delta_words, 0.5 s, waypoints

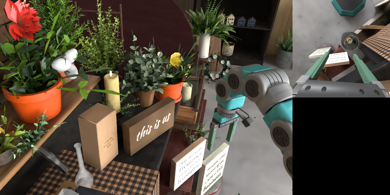R 266 642 692, -1 100 2, -87 0 -49, 80. Camera 1463, 0 54 84, 100 0 0

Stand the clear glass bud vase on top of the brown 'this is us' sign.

R left 103 up 25 near 43 tipaway 15 ccw 9 tipleft 10 close 26
